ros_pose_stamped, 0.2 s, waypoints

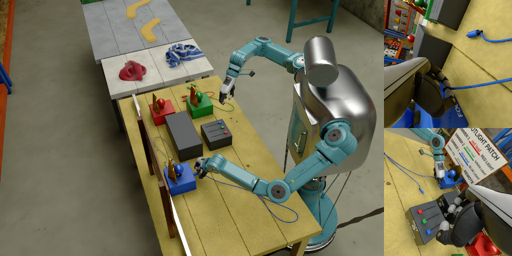R 450 -206 1033, 0 0 -100, 71 70 0, 13, tips 17 27 107, 17 67 108, 6 44 74. L 627 87 833, 39 9 -92, -22 97 0, 0, tips 18 -38 105, 19 -53 108, 6 -45 63. Base. Camera 639 1073 2159, 0 -70 -71, -100 6 -6
right_pose: {position: {x: 0.4499, y: -0.2056, z: 1.0329}, orientation: {x: -0.386, y: -0.923, z: 0.001, w: 0.000}}
right_gripper: {position: 0.0131}
right_thumb: {thumb_x: 0.0172, thumb_y: 0.0272, thumb_z: 0.1068}
right_index: {index_x: 0.0172, index_y: 0.0671, index_z: 0.1079}
right_middle: {middle_x: 0.0065, middle_y: 0.0437, middle_z: 0.0743}
left_pose: {position: {x: 0.6275, y: 0.0870, z: 0.8334}, orientation: {x: -0.109, y: 0.973, z: 0.025, w: 0.202}}
left_gripper: {position: 0.0000}
left_thumb: {thumb_x: 0.0177, thumb_y: -0.0378, thumb_z: 0.1053}
left_index: {index_x: 0.0194, index_y: -0.0533, index_z: 0.1078}
left_middle: {middle_x: 0.0065, middle_y: -0.0451, middle_z: 0.0625}
base: {forward: 0.0000, left: 0.0000, turn_left: 0.000}

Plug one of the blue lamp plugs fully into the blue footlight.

right_pose: {position: {x: 0.4488, y: -0.2055, z: 1.0334}, orientation: {x: -0.386, y: -0.923, z: 0.001, w: 0.000}}
right_gripper: {position: 0.0133}
right_thumb: {thumb_x: 0.0171, thumb_y: 0.0273, thumb_z: 0.1069}
right_index: {index_x: 0.0173, index_y: 0.0672, index_z: 0.1081}
right_middle: {middle_x: 0.0065, middle_y: 0.0430, middle_z: 0.0736}
left_pose: {position: {x: 0.6073, y: 0.0915, z: 0.8337}, orientation: {x: -0.075, y: 0.977, z: 0.017, w: 0.199}}
left_gripper: {position: 0.0004}
left_thumb: {thumb_x: 0.0195, thumb_y: -0.0503, thumb_z: 0.0986}
left_index: {index_x: 0.0216, index_y: -0.0400, index_z: 0.0992}
left_middle: {middle_x: 0.0065, middle_y: -0.0444, middle_z: 0.0627}
base: {forward: -0.0001, left: 0.0000, turn_left: 0.000}
